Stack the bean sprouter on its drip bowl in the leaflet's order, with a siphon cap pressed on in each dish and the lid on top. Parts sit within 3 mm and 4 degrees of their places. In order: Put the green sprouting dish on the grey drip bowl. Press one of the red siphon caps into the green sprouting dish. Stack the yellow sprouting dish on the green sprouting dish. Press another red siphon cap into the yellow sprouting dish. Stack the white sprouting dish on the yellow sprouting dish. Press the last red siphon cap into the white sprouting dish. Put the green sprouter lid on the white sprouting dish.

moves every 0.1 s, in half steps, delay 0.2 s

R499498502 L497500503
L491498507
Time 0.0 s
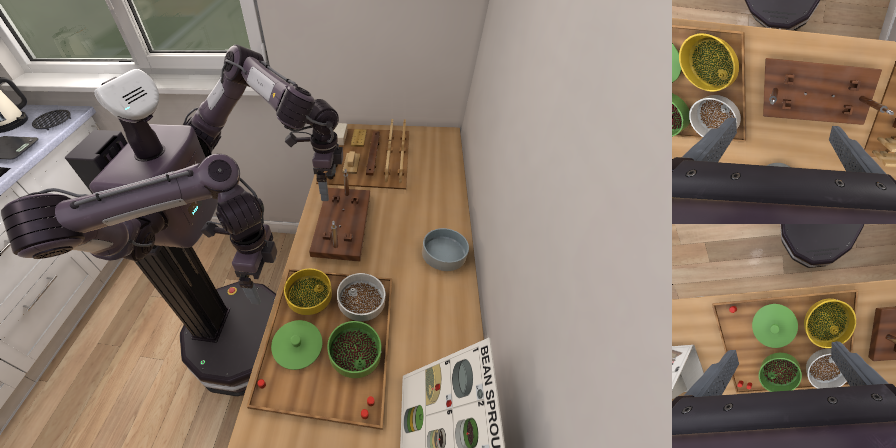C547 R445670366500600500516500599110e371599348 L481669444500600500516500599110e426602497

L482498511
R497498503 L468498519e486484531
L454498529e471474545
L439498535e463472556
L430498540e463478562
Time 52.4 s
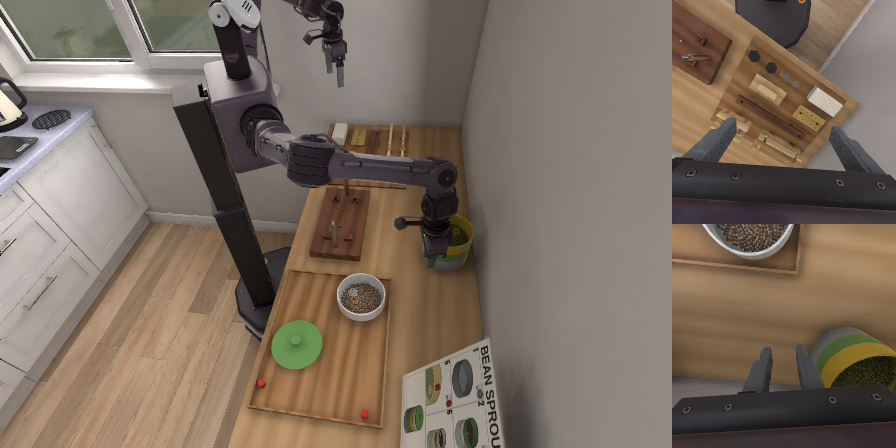C547 R546704398501600501498499600027e474612397 L487648564500600500467500594110e422576605

R411506450e438470492
R408508446500504500500e439470498
R404506445
R404506445501504502500
R406510445
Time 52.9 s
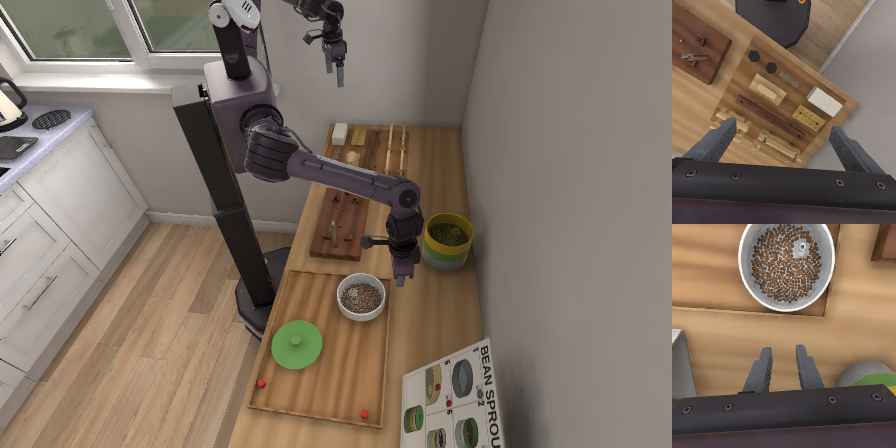C547 R524706385501600500500500600027e456603394 L487648564500600500467500594110e422576605

R408512446498504501500
R409514448
R411514448500504500500
R410512446
R410512446500502500500
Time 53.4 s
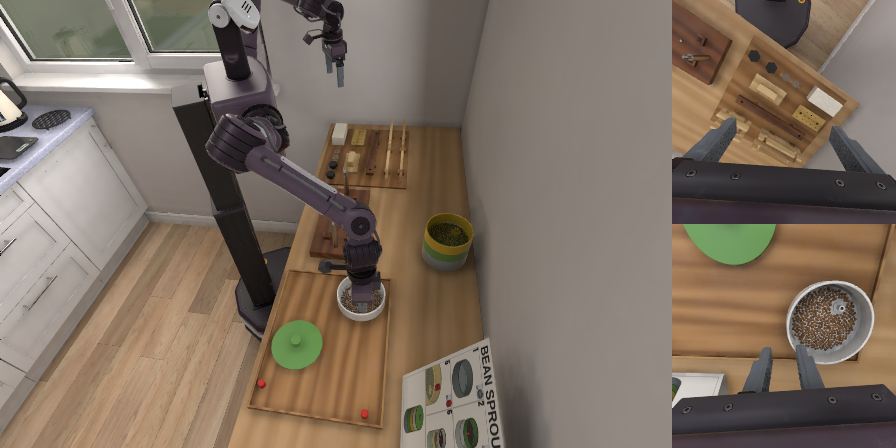C547 R499709369500600500504500600027e441597396 L487648564500600500467500594110e422576605

R411512450500504500500
R414510451
R414510453498504501500
R416510452
R417510454500502500500
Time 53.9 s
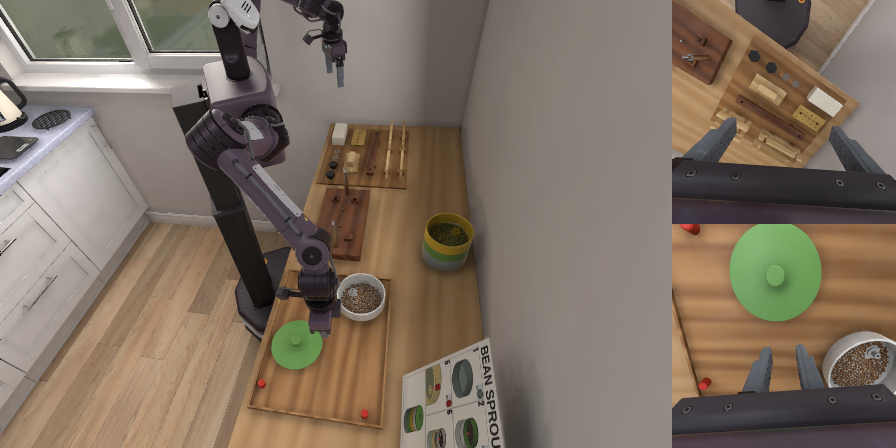C547 R475713355500600501507499600027e432595398 L487648564500600500467500594110e422576605

R420510458500502500500
R424510459500504500500
R431512461
R436514464498502501500
R443516468498502501500
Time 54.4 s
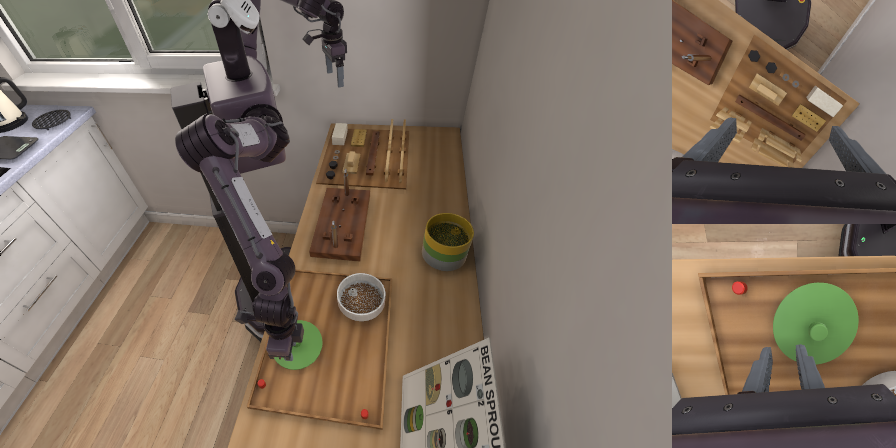C547 R453717342500600501510499600027e427598397 L487648564500600500467500594110e422576605

R449520473
R457522479500502500500
R467524484
R476524488
R485522492
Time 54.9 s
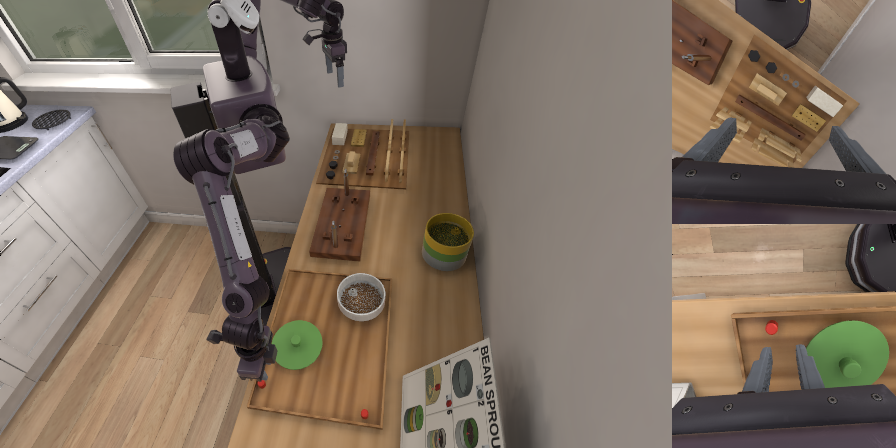C547 R438722333500600500511500599027e425604394 L487648564500600500467500594110e422576605

R493518496498502501500
R496512499
R496506501
hold
hold
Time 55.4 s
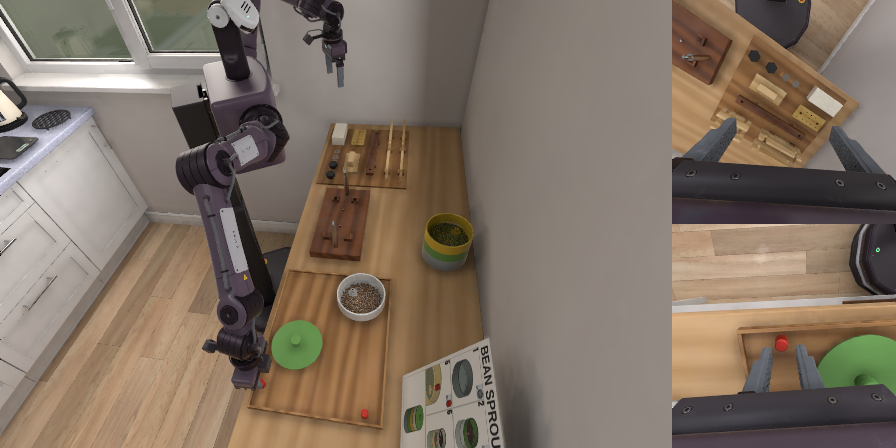C547 R435728331500600500512500599027e425608392 L487648564500600500467500594110e422576605

hold
hold
R498498501
R500498500
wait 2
R496500501
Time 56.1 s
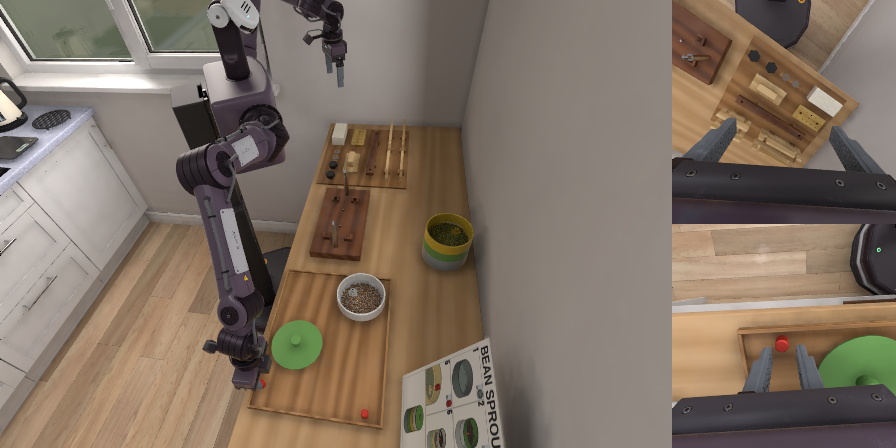C547 R435728331500600500512500599027e425609392 L487648564500600500467500594110e422576605

R496506501
R498512499
R497520497
R497526497
R498524499
R498518501
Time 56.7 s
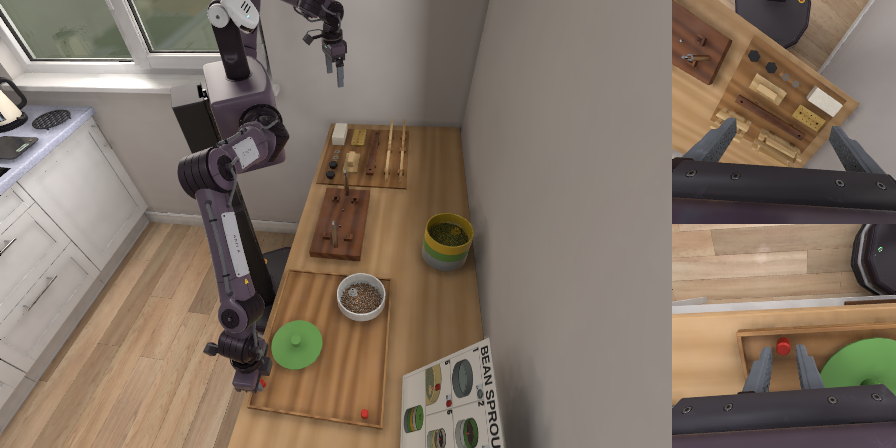C547 R435731330500600500512500599027e426611391 L487648564500600500467500594110e422576605

hold
hold
R497498503499500498473
hold
R498498501500500500500
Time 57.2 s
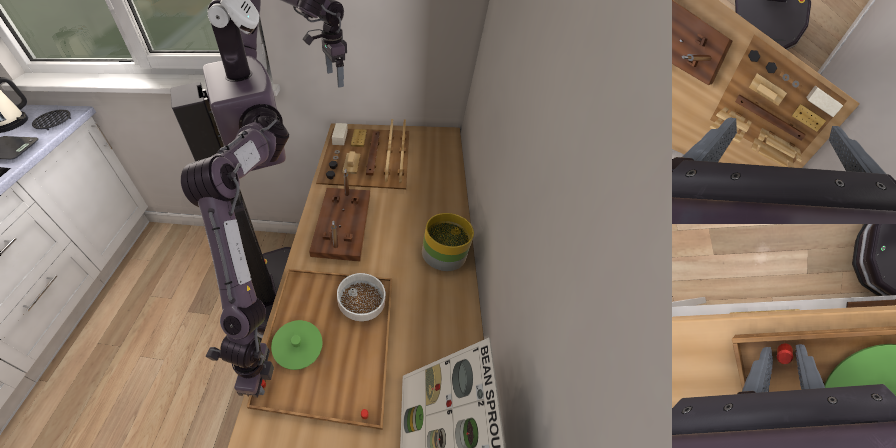C547 R435736330500600500512500599027e426614389 L487648564500600500467500594110e422576605

hold
hold
hold
hold
hold
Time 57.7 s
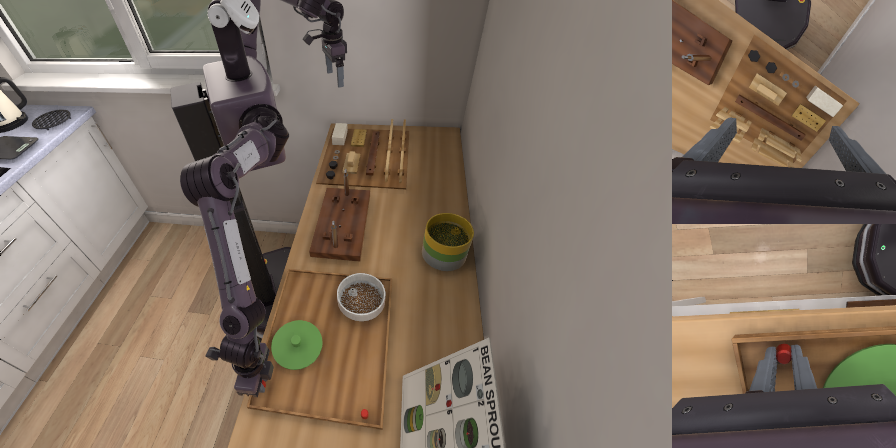C547 R435735330500600500512500599017e426614389 L487648564500600500467500594110e422576605

R496496501
R496492501
R499482502
R501474502500498500500
R504466505
R507462511502498499500
R512458513500496500500e508466512
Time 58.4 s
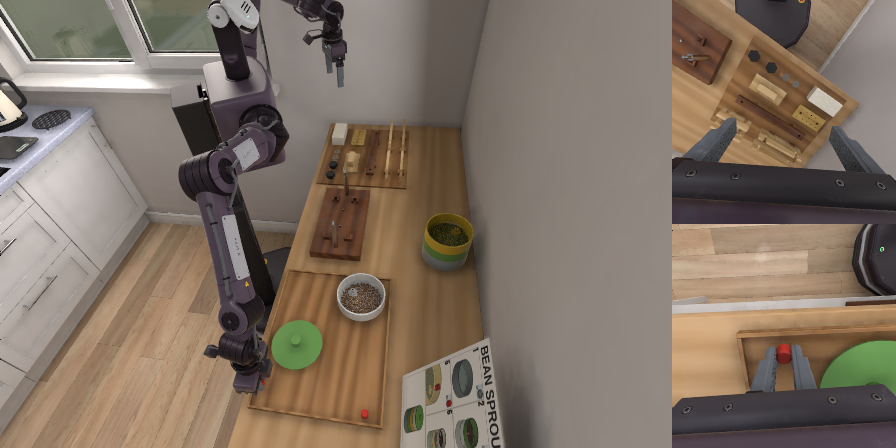C547 R435731330500600500512500599017e426612390 L487648564500600500467500594110e422576605

R520458519500496500500e508464514
R530464527500496500500e506466515
R541472534e506470515
R550478540502496499500
R555482543502494499500
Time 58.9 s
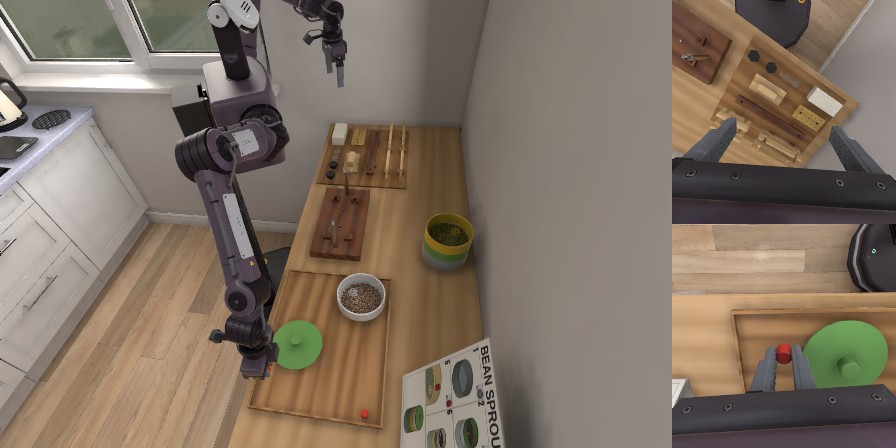C547 R442721335500600499508501600017e426602394 L487648564500600500467500594110e422576605

R561484548499494498500
R562482551499494498500
R565480555500494500500
R567480556500494500500
R574482556502494499500
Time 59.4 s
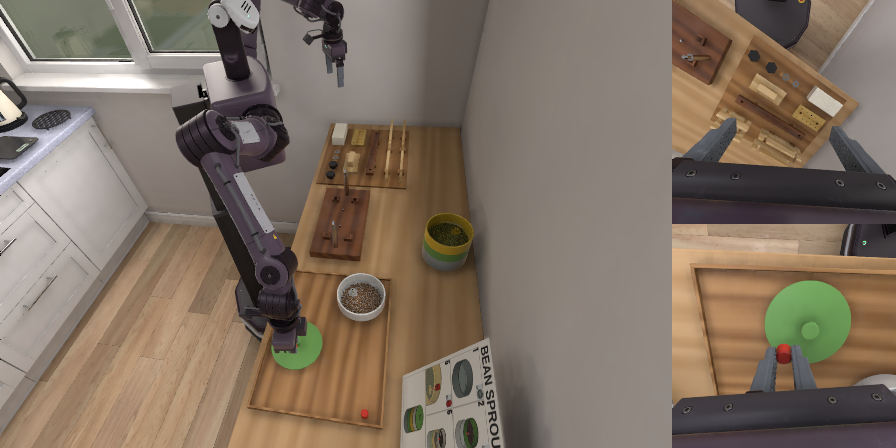C547 R459716348500600499503501600017e428595398 L487648564500600500467500594110e422576605

R576482556502494499500
R579482561502494499500
R580482565500494500500
R580482565500492500500
R582482563500492500500
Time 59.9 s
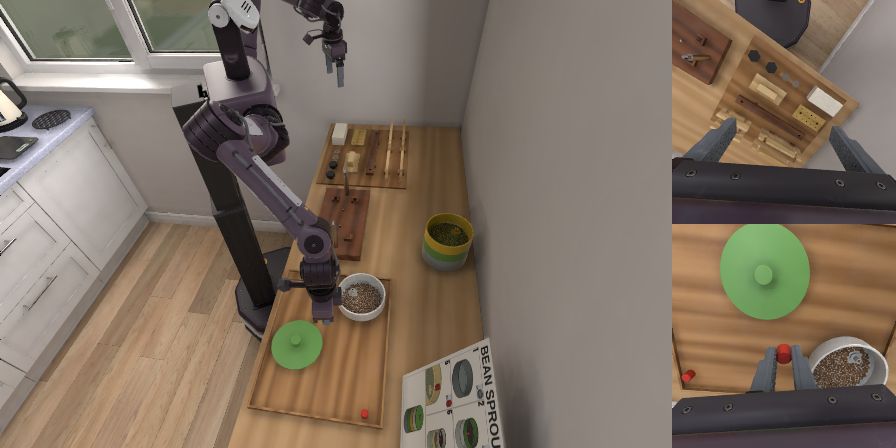C547 R480711364500600500497500600017e432592400 L487648564500600500467500594110e422576605

R581482561499494498500
R579482561499494498500
R582484563502492499500
R582484563502492499500e558516492
R582484563500494500500
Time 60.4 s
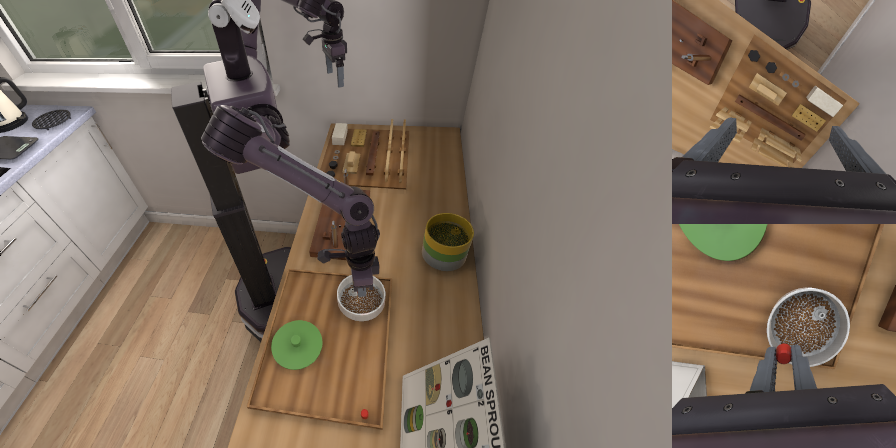C547 R503706381500600500491500600017e441594398 L487648564500600500467500594110e422576605

R582484563500494500500
R582482563500492500500
R581482561500492500500
R577484562499494498500e571526509
R575486562499494498500e572516520
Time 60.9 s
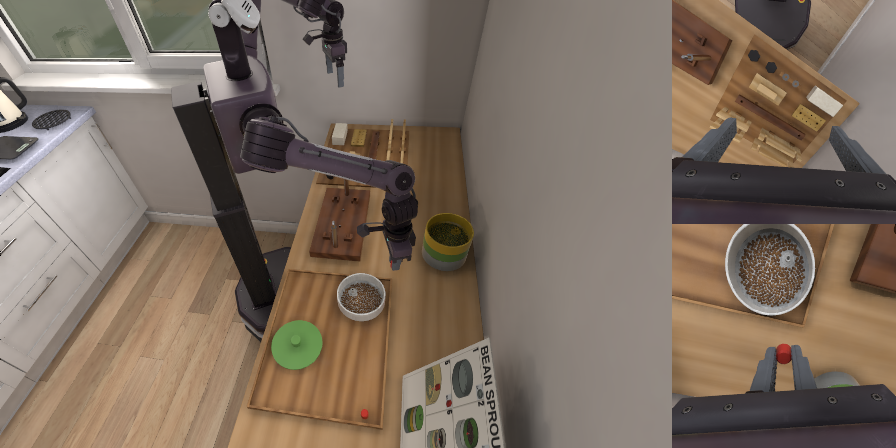C547 R527702398500600500484500599017e457600396 L487648564500600500467500594110e422576605

R575488560501494498500e575506531
R574490556501494498500
R571490555499494498500
R568490552500494500500
R564492551502494499500
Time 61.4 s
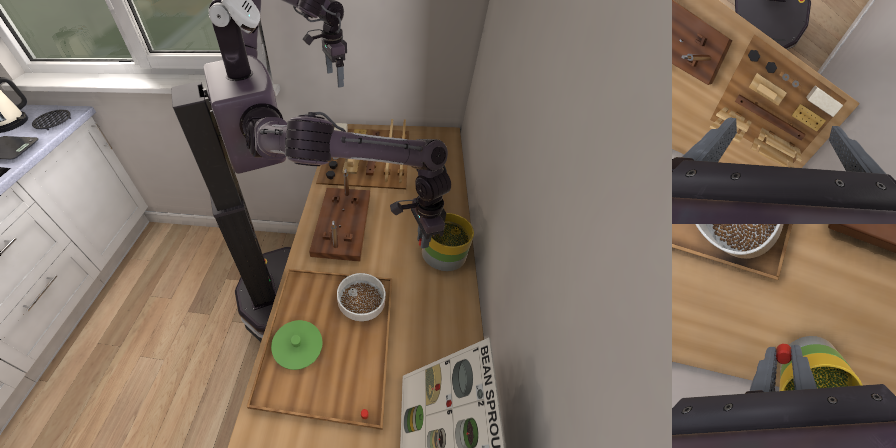C547 R548700414500600500478500598017e476603403 L487648564500600500467500594110e422576605

R557494551501494498500
R552498546499494498500
R549500543
R544502538499496498500
R540504533501496498500
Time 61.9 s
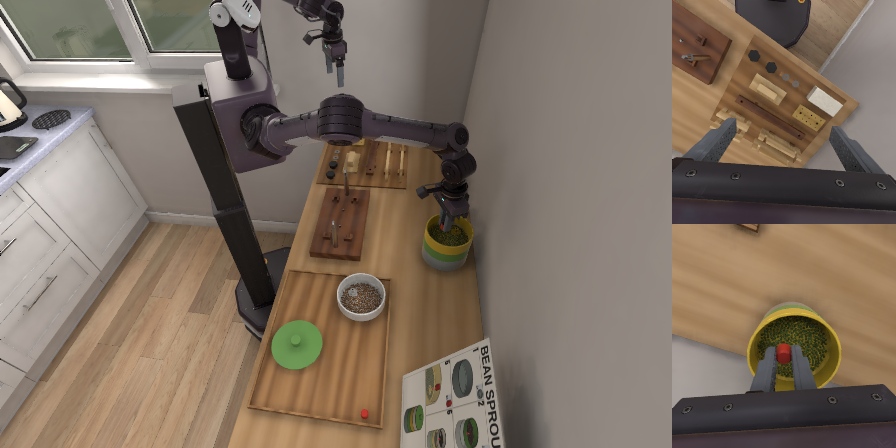C547 R565699428500600500473500596017e493602418 L487648564500600500467500594110e422576605

R535506530502496499500
R530508525
R522510519499498498500
R512512513499498498500
R504508507
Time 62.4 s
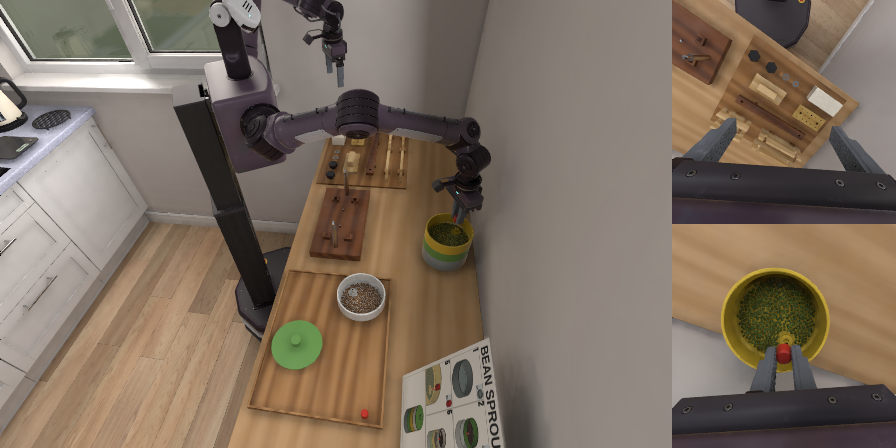C547 R576701436500600500470499596017e502605430 L487648564500600500467500594110e422576605

R501504502
hold
hold
R497498503
hold
R496498501
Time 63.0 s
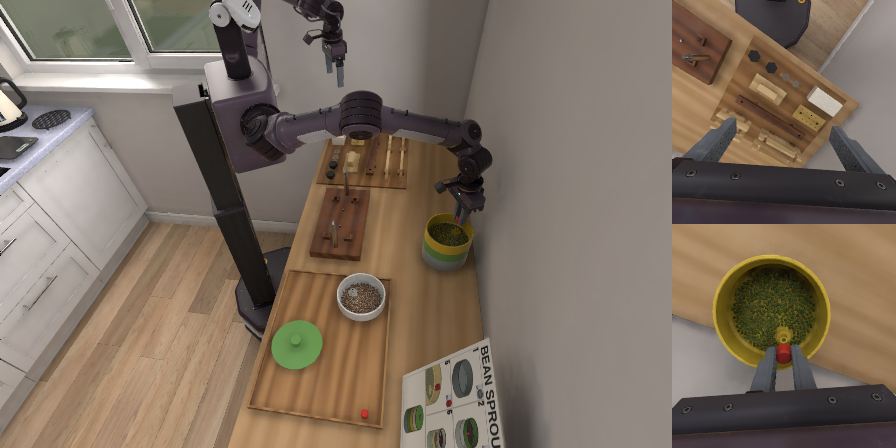C547 R578704437500600500470500595017e504607432 L487648564500600500467500594110e422576605

hold
hold
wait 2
R496502499
R496508499
R496514499
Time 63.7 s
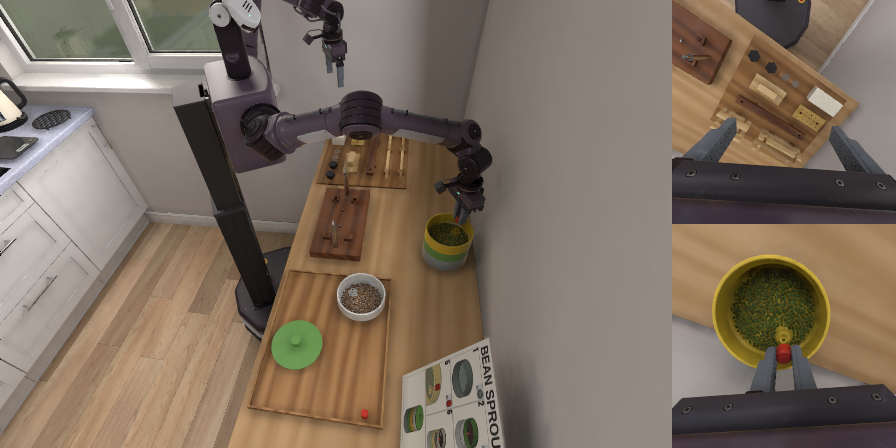C547 R578704437500600500470500595017e504607432 L487648564500600500467500594110e422576605

R496518499
R496520501
R498520501
R498516501
R496510501
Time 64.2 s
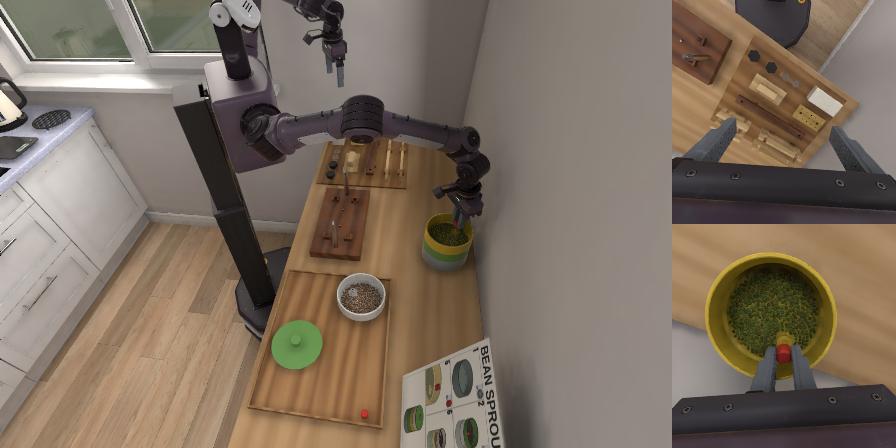C547 R578709437500600500470500595017e505609431 L487648564500600500467500594110e422576605

hold
hold
R497498503
hold
R496498501
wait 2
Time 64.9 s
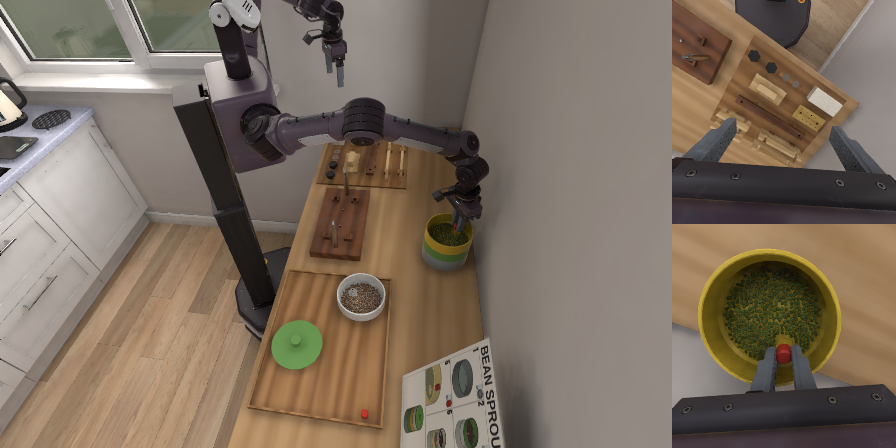C547 R578711437500600500470500595017e505611431 L487648564500600500467500594110e422576605

R498498501
R498500501
R496502501
R496504501
R496508501
R496508501
hold
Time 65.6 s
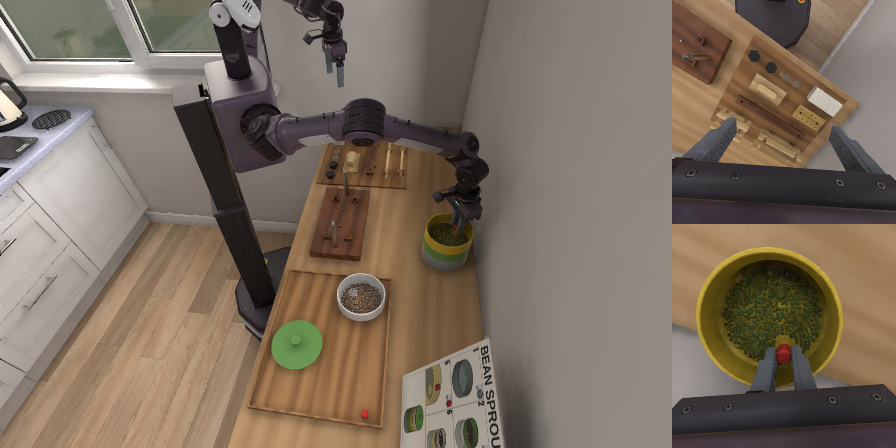C547 R578712437500600500470500595017e505611431 L487648564500600500467500594110e422576605

hold
hold
hold
hold
hold
hold
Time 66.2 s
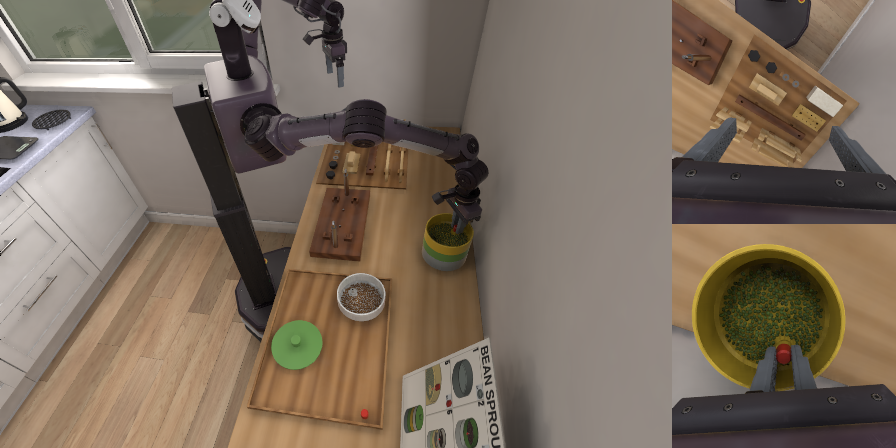C547 R578713437500600500470500595017e506612431 L487648564500600500467500594110e422576605

hold
R497500503
R497504503
R497506503
R498506501
R498508501
R498510501
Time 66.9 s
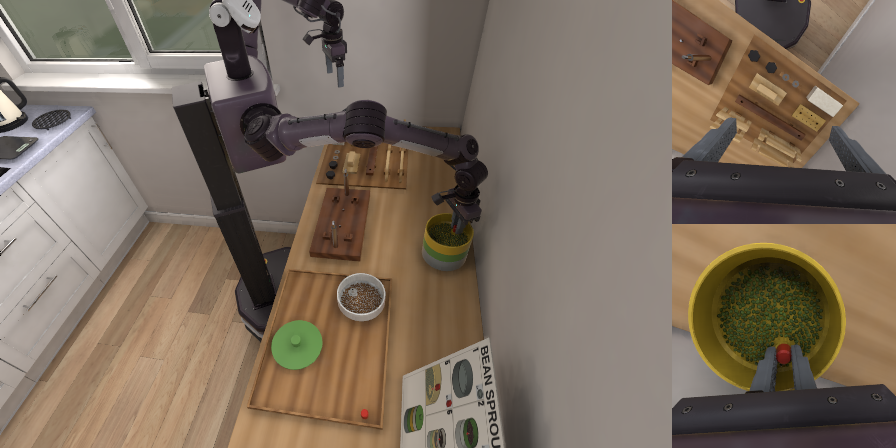C547 R578715437500600500470500595017e506613432 L487648564500600500467500594110e422576605

hold
hold
R498504501
R498500501
R496496501
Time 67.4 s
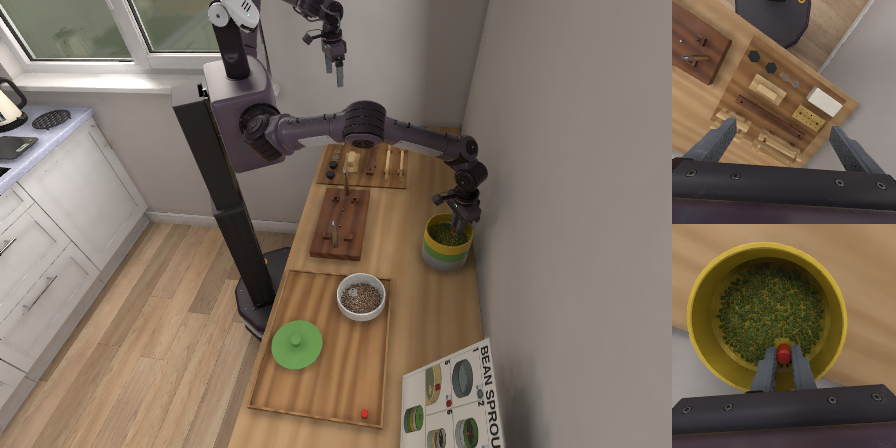C547 R578715437500600500470500595017e506613432 L487648564500600500467500594110e422576605

R496492501
hold
hold
hold
hold
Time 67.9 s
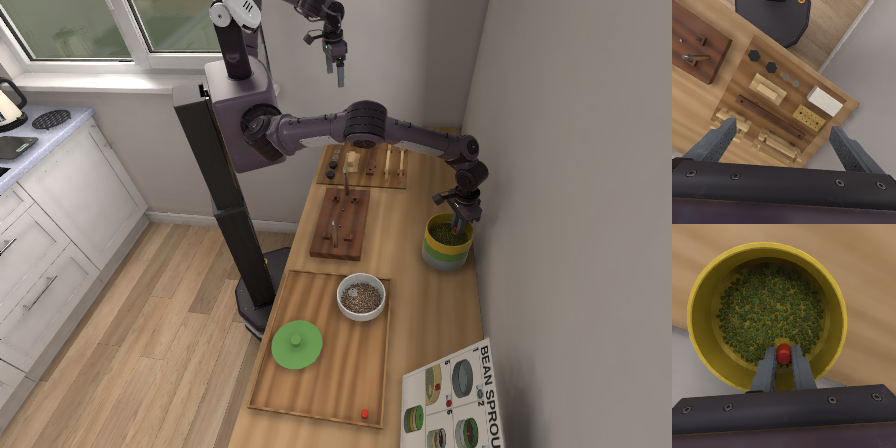C547 R578715437500600500470500595017e506613432 L487648564500600500467500594110e422576605

hold
R496500501
R496500501500500500514
R496500501500500500508
hold
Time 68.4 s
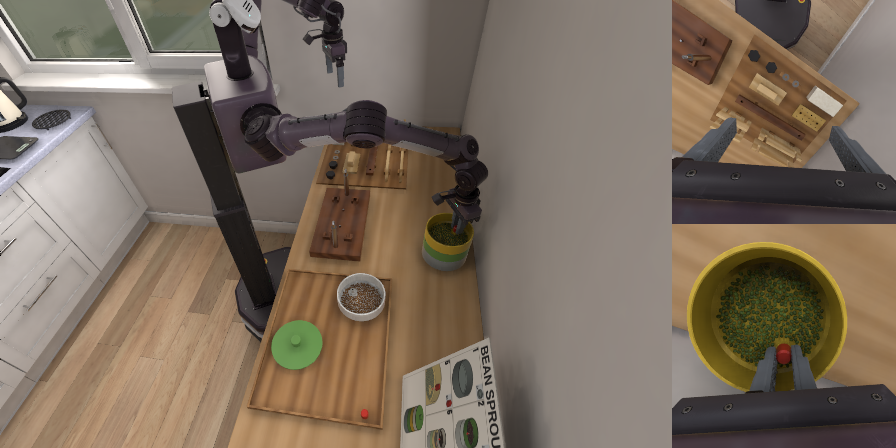C547 R578715437500600500470500595017e506613432 L487648564500600500467500594110e422576605

hold
hold
hold
hold
hold
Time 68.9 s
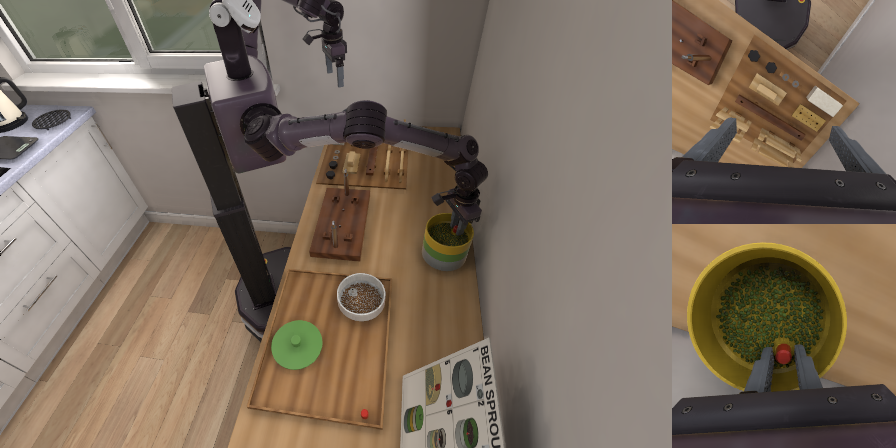C547 R578715437500600501470500595025e506613432 L487648564500600500467500594110e422576605

R498492501
R498484501
R496474501
R494464500
R494454500
R492448500
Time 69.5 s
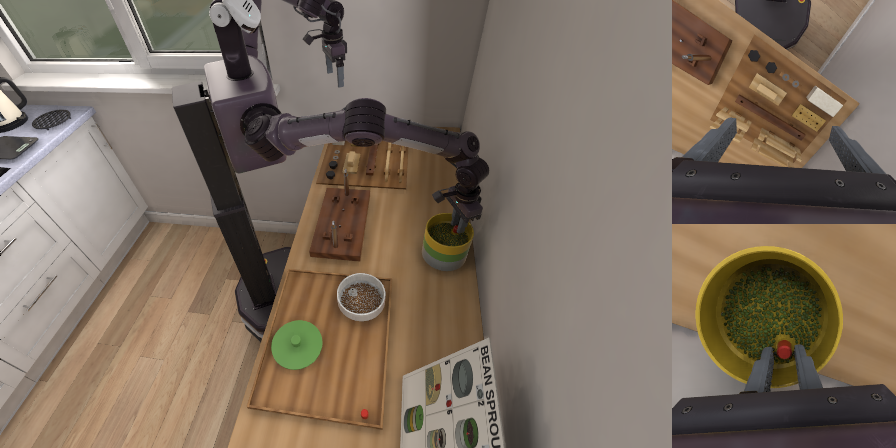C547 R578711437500600500470500595025e506612432 L487648564500600500467500594110e422576605

R480448495
R463452487498498501500
R443472474498496501500
R426492464500492500500
R416502459500484500500e444482441
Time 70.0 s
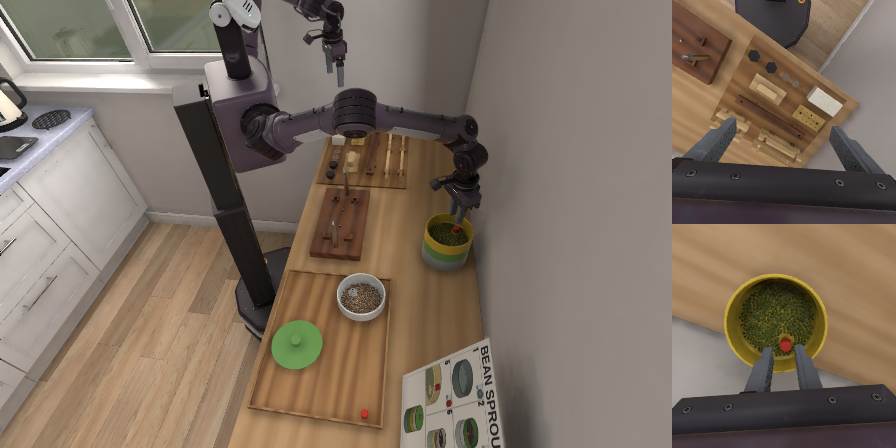C547 R573699435501600500469500595025e500604428 L487648564500600500467500594110e422576605

R414502457500478500500e440486442
R409504457501476502500
R407508455501474502500
R407510457500472500500
R408510459498472501500e429498459
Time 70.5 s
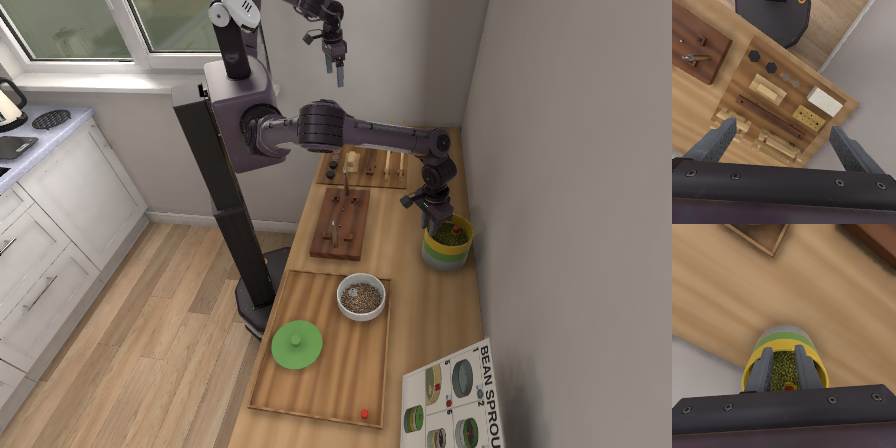C547 R549700422500600501452500588025e483600410 L487648564500600500467500594110e422576605

R406510460498472501500e429486474
R404510460498474501500e425476485
R403508458501474502500e429470497
R405508456501474502500e433466506
R408512459500474500500
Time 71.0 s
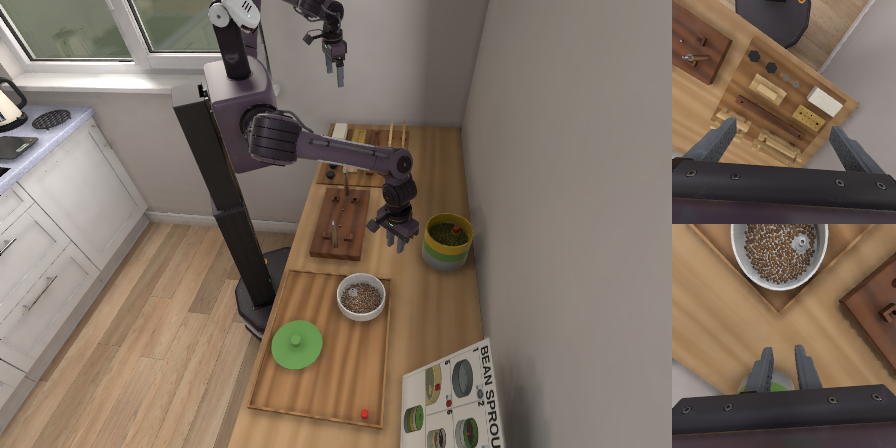C547 R524703411501600500430500572025e461598399 L487648564500600500467500594110e422576605

R413514464500476500500
R418516467498478501500
R424520471498478501500
R430526478500480500500
R437528482500482500500
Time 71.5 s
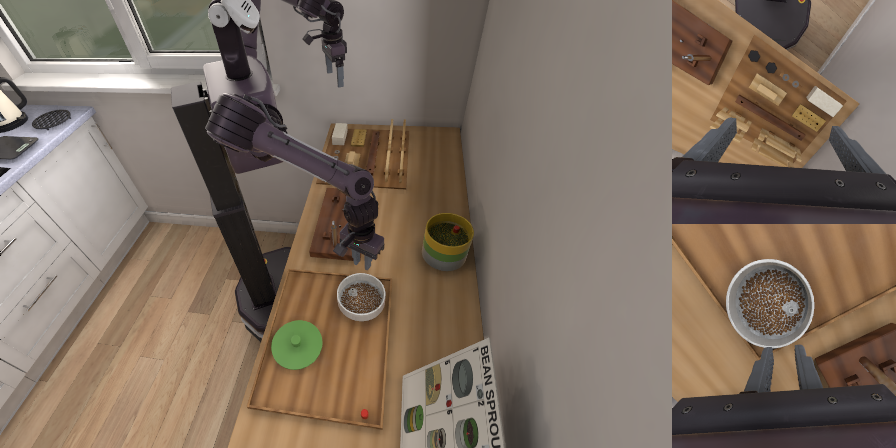C547 R501708400500600500416500553025e443589401 L487648564500600500467500594110e422576605

R446532486500482500500
R458534491500484500500
R472532495500488500500
R481528499500492500500
R490522501498494501500
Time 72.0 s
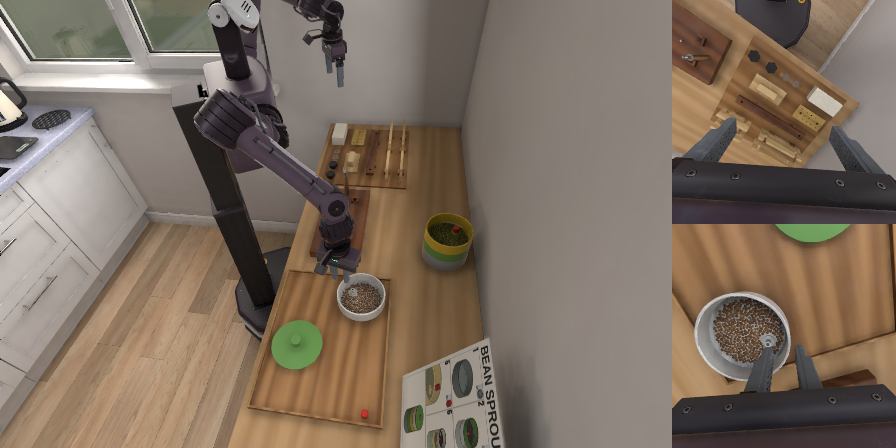C547 R486717395500600501408500538025e438588403 L487648564500600500467500594110e422576605

R494512502498496501500
R497504503500498500500
hold
R498498501
hold
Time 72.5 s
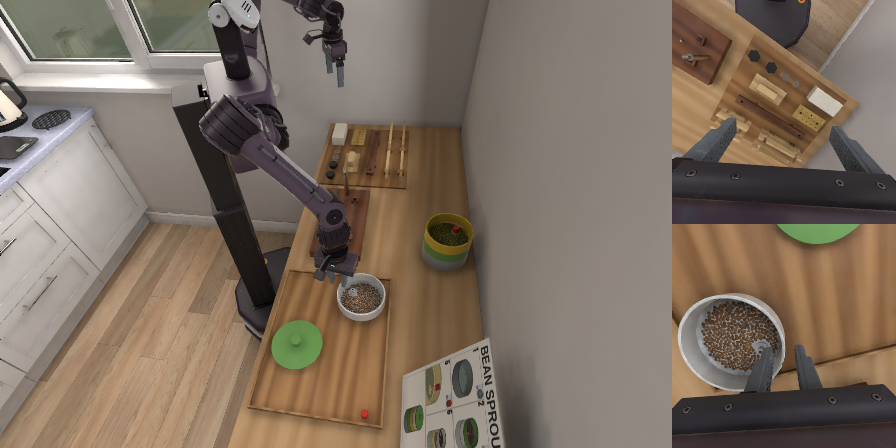C547 R485721396500600500406500534025e440590401 L487648564500600500467500594110e422576605

hold
hold
R498500501
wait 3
R499508502
R499522502
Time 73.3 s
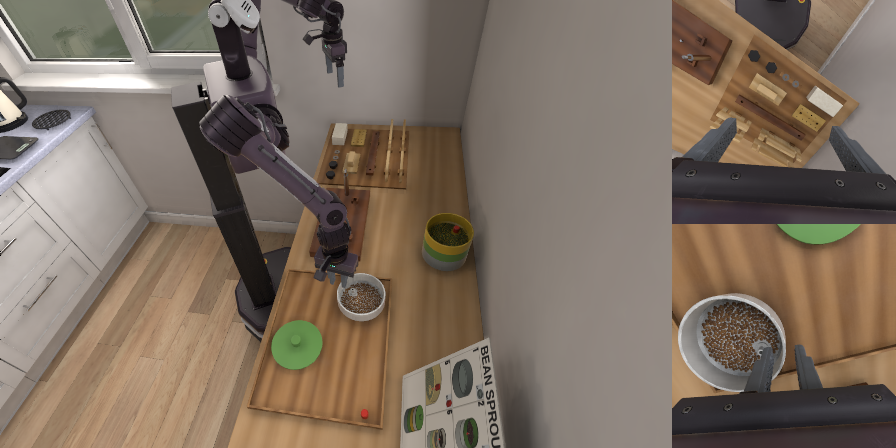C547 R485721395500600501406500534025e441590401 L487648564500600500467500594110e422576605

R499534502
R498540501
R496534501
R494524502
R496512501
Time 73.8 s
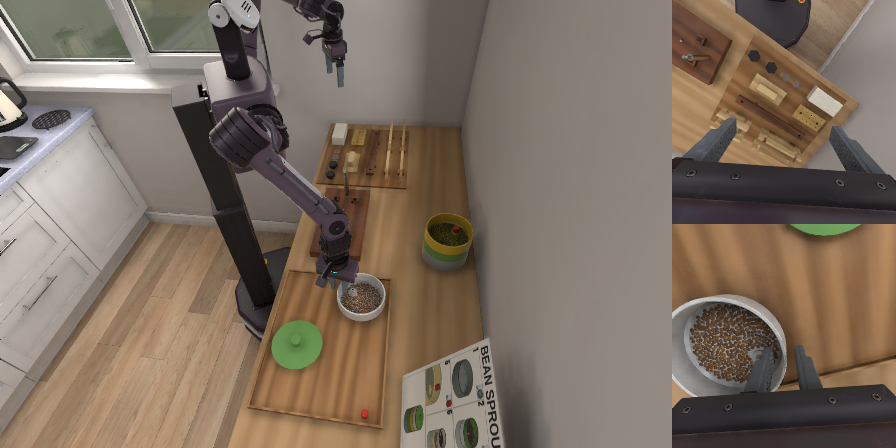C547 R485730395500600501406499534025e445595397 L487648564500600500467500594110e422576605

hold
hold
R498498501500500500475
hold
hold
hold
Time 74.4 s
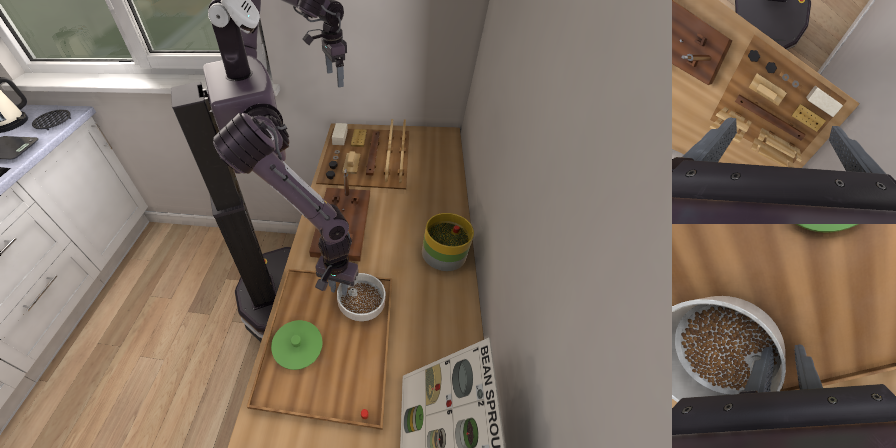C547 R485732395500600501406500534025e446597396 L487648564500600500467500594110e422576605

hold
hold
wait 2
R499492502
R501484502
R503472503
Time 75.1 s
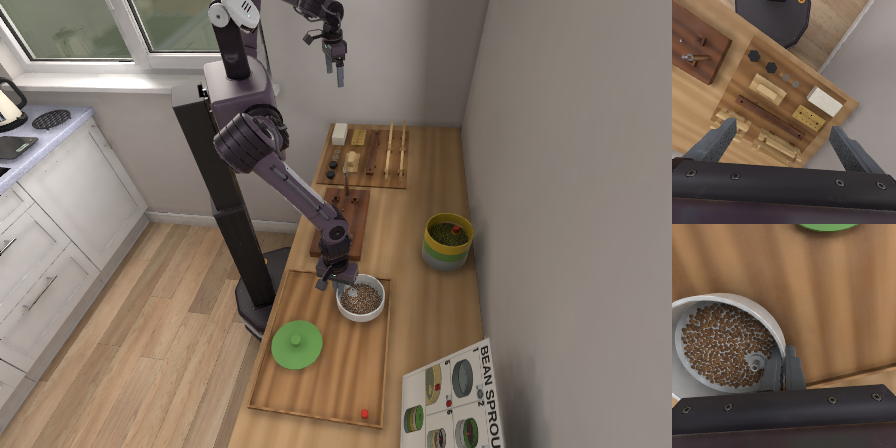C547 R485732395500600501406500534003e446597396 L487648564500600500467500594110e422576605

R504464505
R506456507499498498500
R515448508499496498500
R523442515500492500500
R530440519500490500500
